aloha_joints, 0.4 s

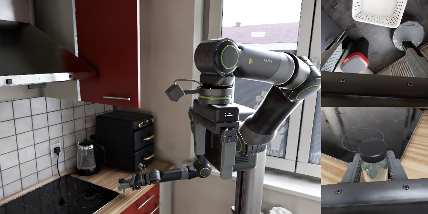R joints -11 6 99 -38 -19 -134, 516 -333 987, 93 -26 -26, -26 -96 1, 41. L joints -7 137 71 137 -98 -15, 396 564 1510, 0 0 -100, 0 -100 0, 110. Torso joints 915. Camera 616 997 1713, -24 -95 -19, -97 25 0
[-0.114, 2.384, 1.237, 2.384, -1.704, -0.258, 1.00, -0.190, 0.100, 1.729, -0.666, -0.334, -2.342, 0.37, 0.915]

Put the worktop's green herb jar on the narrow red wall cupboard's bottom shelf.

[-0.115, 2.385, 1.237, 2.385, -1.703, -0.257, 1.00, -0.119, 0.195, 1.985, -0.400, -0.658, -2.542, 0.28, 0.916]
